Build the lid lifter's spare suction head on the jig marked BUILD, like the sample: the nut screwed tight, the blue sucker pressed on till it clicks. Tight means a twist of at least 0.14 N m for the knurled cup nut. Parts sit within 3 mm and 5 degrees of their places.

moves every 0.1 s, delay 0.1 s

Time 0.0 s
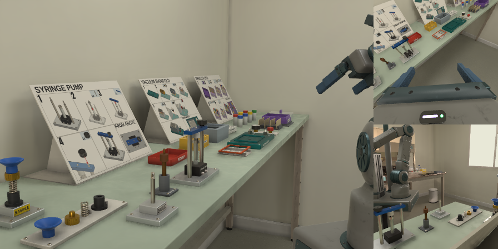C509 R590516487462558572589504545110e584446370

hold
R494501498499497498500
R485504495499493496493
R472507491498486493500
R460510487497479489490
R451512484497474486500
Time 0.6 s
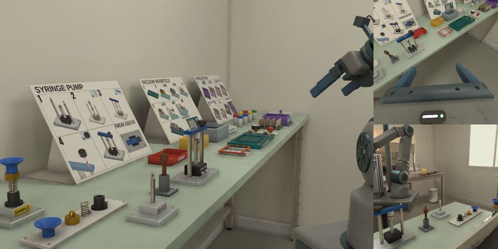C509 R582518484457562565583499556098e585446369

R446514483497472485495
R445514482498471485500e502498506
R446514482499471485495
R446514482500471485500
R446513482500471485495
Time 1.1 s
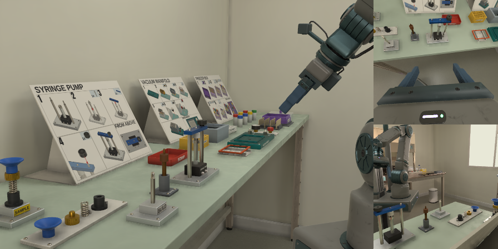C509 R555525475450577539544483588088e586446371

R447513483501471485500
R447513483502471485494
R448513483503471485500
R448513484504471486495
R448513484505471486500
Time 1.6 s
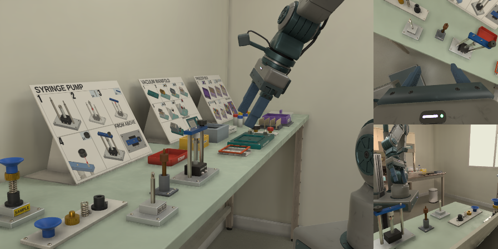C509 R529532466459589519490475596072e587443381

R448513484505471486495
R449513485506471486500
R449513486507471487495
R448512486507471487500
R448512486508471487495
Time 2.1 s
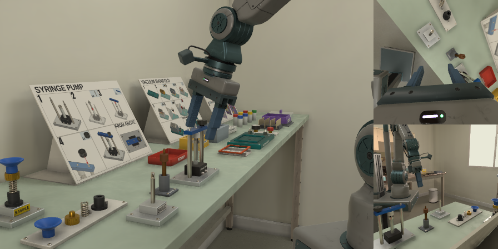C509 R503539458474596511438475574062e581441402

R448513487509471488500e471511555
R448513488509471489495
R448512488510472489500
R447512488511472489495
R447513488512471489500
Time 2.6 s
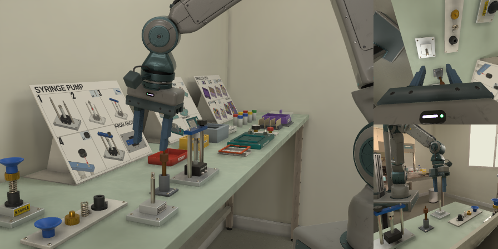C509 R477545451488598517406483530047e564447427

R448514489512471490497e449527519
R454519494511473491500e453528515
R463526499510477493500e460526511
R477528504508483495500
R489522505505489497500
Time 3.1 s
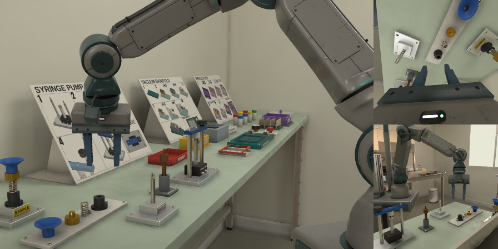C509 R454555447493595531401498483044e540460437

R497514506502495499500
R499507504501498500500
R500504502
hold
hold
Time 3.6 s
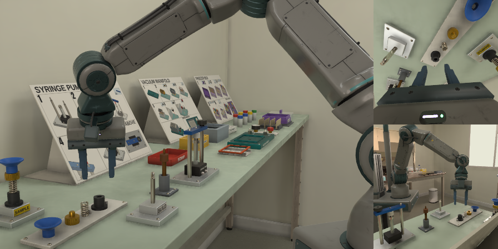C509 R452560449492594534403500476044e534464438

hold
R500500500
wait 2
R499509501
R499519503
R498530506
R497533508e487516510
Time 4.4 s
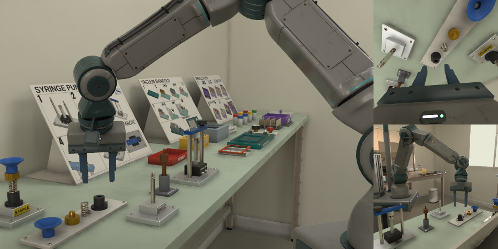C509 R452564449492594534403500476044e533465438

R498529508
R499520506
R499510503
R500506501
hold
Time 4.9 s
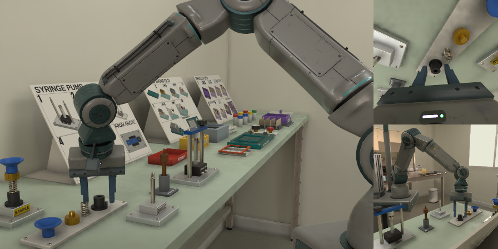C509 R451576452492594534403500476044e528471442

hold
hold
R500500500500499500471
hold
R500500500500500500500
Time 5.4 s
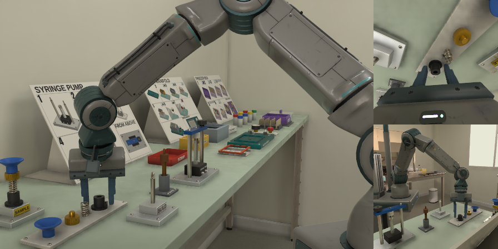C509 R451577453492594534403500476026e528472442

hold
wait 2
R500490500500497500490
R500479500500493500500
R504467499500488500500
R509463498500484500500e529479501
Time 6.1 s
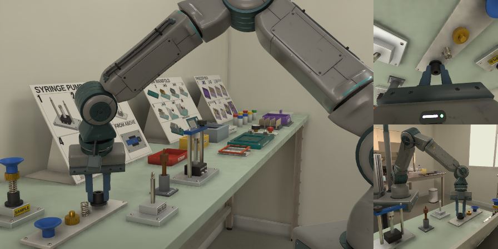C509 R451573453490594533404500472022e530470441

R513462497500481500500
R517466496499480499500
R519470495499480499500
R522475495500480500500
R525480495500480500500
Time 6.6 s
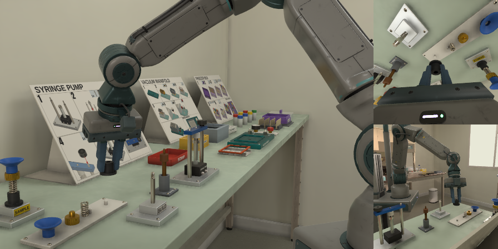C509 R459554451479594528420500440022e550456440

R528486494500480500500e537484496
R530492493499480499500
R532497493499480499500
R531500493499481500500
R527503494500483500500
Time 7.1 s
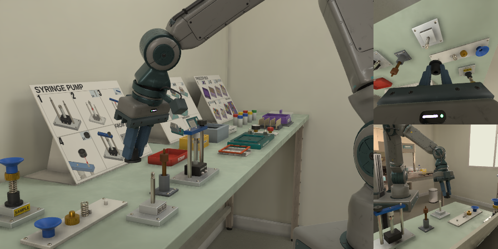C509 R472549448472594520443500418022e565450437

R519505496500488500500
R511506497500492499500
R505505498
R502504500500498500500
R501503500
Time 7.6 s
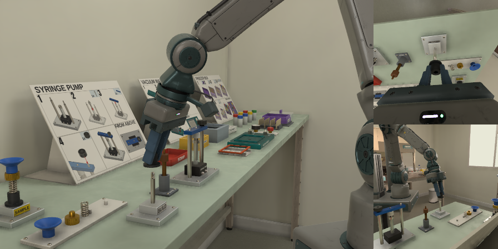C509 R481551446468594514460500408022e573448436

R500501500500499500500
R500500500
hold
hold
R500506500
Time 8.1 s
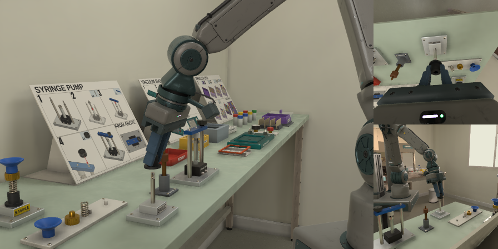C509 R481552446468594514461500408022e573448436

R500513500
R500517500
R500519500
R500525499e486507510
R500531499
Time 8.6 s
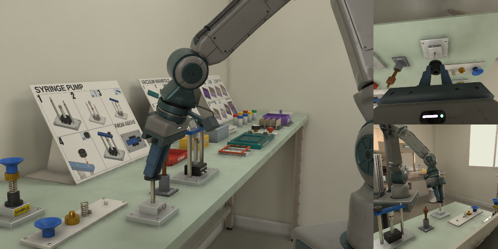C509 R481559446468594514461500408022e570449438

R500530500
R500523500
R500514500
R500507500
R500502500
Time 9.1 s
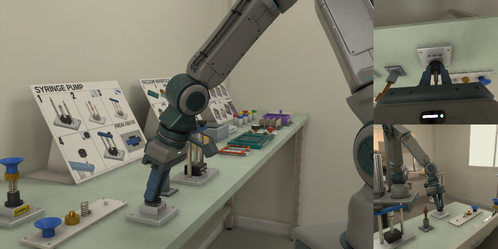C509 R481571446468594514461500408022e562453442

R500501500
hold
hold
R500500500500500500522
hold
hold
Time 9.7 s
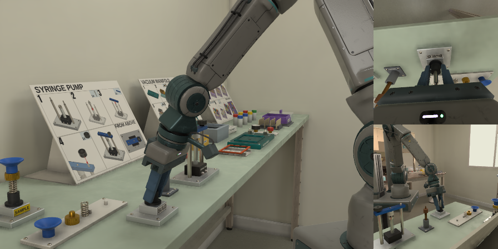C509 R481571446468594514461500408043e561453442

hold
R499499500500499500500
R497492500501495498500
R492484500501490496496
R479482498501479494500
R465485498500470492497e491530545
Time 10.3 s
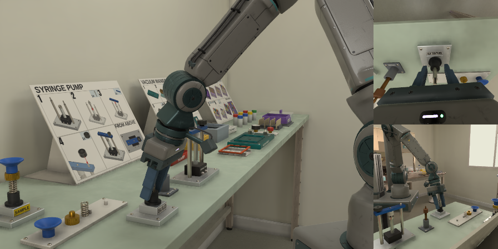C509 R479567446470595512470503405040e563455446

R455487497498464494500e484541553
R452487497497463498500e480547550
R455491495496464502500e479546541
R459497495496468505497e479543532
R469504495497476506500e484534522
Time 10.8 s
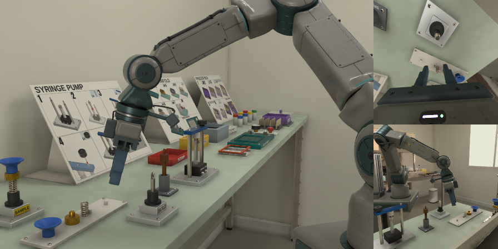C509 R459561444474596493525500403037e555472466

R480508496499485505500
R491508497500492503500
R496505498500497502500
R499503499
hold
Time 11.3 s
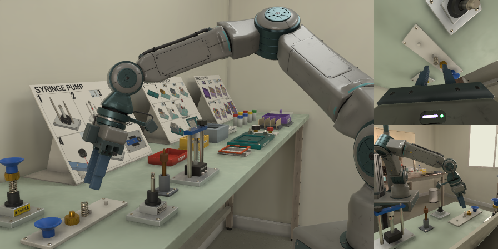C509 R450563442470594483549500413034e550483473

hold
hold
R498507499500499500500
R495514497
R492522496
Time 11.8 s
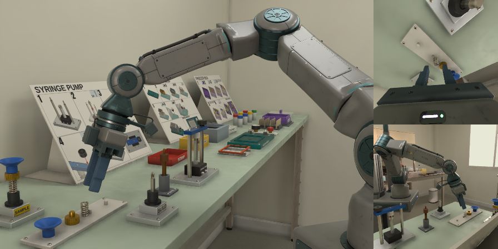C509 R449566442470594483549500413034e549484473

R491524495
R493520496
R495514498
R498507499
R499504499
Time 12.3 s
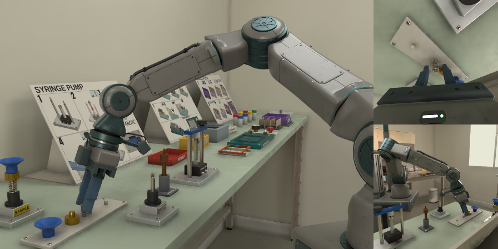C509 R446575440470594483550500413034e543488473

hold
hold
R500500501500500500474
hold
R500500500
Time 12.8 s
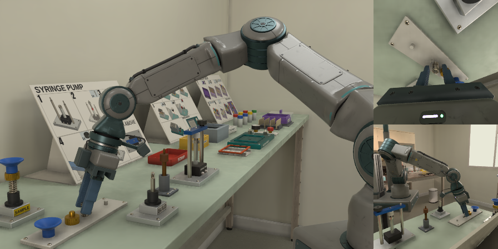C509 R445576440470594483550500413017e543489472

hold
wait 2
R500490500500503500500
R501479501500507500500e507487495
R505467502500512500500e513476490
R511463502500516500500e518468486
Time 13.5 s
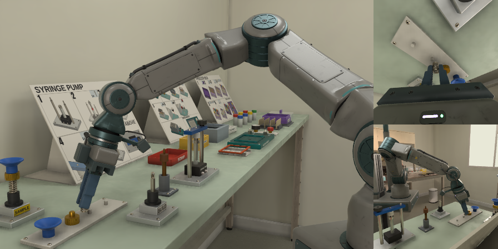C509 R446570440469594485544500410015e545484470

R516461502500519500500e523463481
R520464503500520500500e525463479
R523469504500520500500e527465478
R526474504500520500500
R530481505500520500500
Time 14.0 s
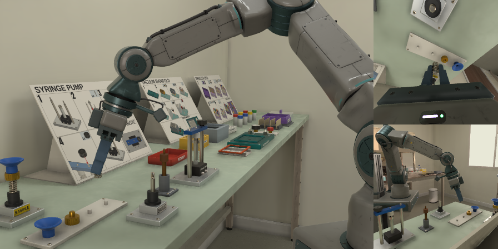C509 R454554442466594495515500401015e555469462

R533485505500519500500
R536491505500519500500
R537496505500520500500
R536500505500519499500e523479470
R532502504499516499500
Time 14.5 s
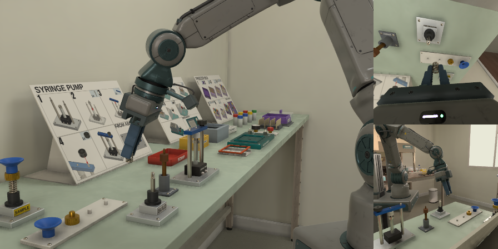C509 R471548445466594507481500402015e569453447

R523505503499512500500
R513506502500508500500
R505505501
R502504501500502500500
hold
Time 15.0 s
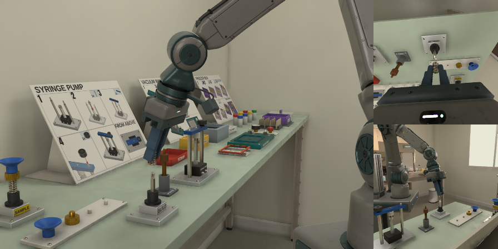C509 R481550446468594513462500407015e574448438

hold
hold
R500506500
R500511499
R500514499
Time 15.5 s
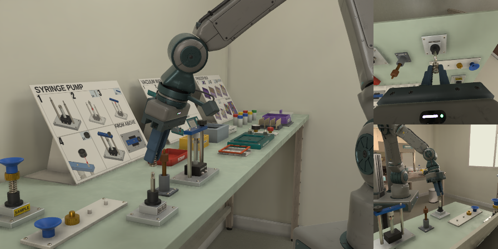C509 R481552446468594513461500408015e573449438

R500515500
R500517500
R500519500
R500517499
R500514500
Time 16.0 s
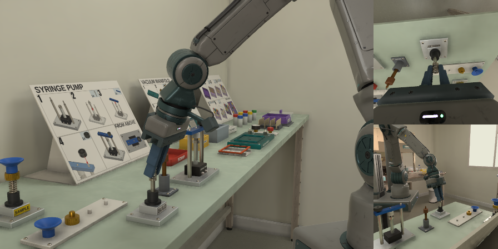C509 R481559446468594513461500408015e569450440

R500509500
R500505500
hold
hold
hold
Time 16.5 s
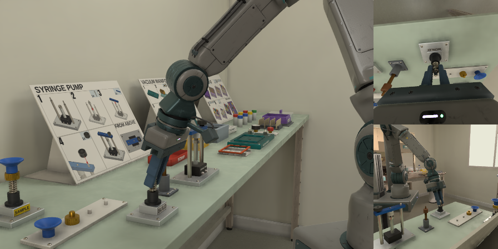C509 R481564446468594513461499408015e566451441

R500500500500500500519
hold
hold
hold
R501495500500500499500
R501488500e508499502
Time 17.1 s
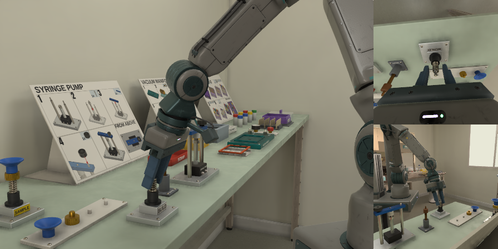C509 R481564446468594513461499408034e566451441

R496478498499499497500
R488471495498497495500
R475475491497495492505
R463490486497494491500
R455505483497494490500e450530525
